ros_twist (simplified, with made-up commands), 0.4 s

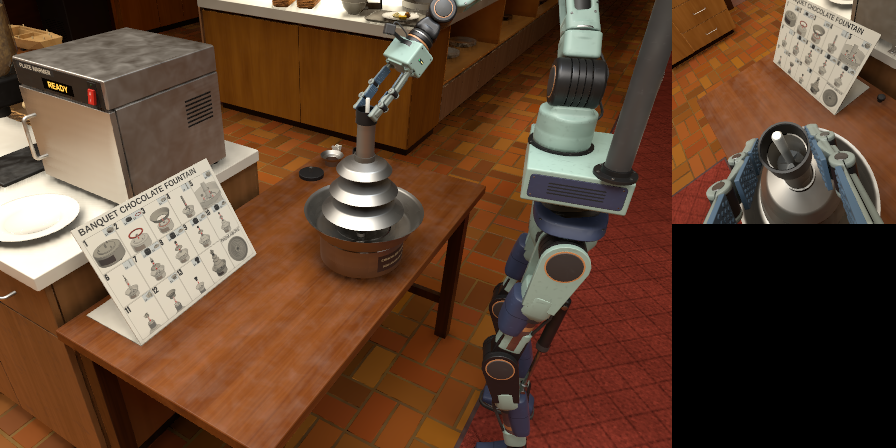R 480 100 443, 44 56 -70, 79 -62 0, 50. Base. Camera 151 1313 923, 27 -80 -54, -95 -33 1

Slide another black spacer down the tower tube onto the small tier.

twist: {linear: {x: 0.001, y: 0.000, z: -0.018}, angular: {x: 0.00, y: 0.00, z: 0.00}}
gripper: {position: 0.038}
cmd_vel: {linear: {x: 0.000, y: 0.000}, angular: {z: 0.000}}
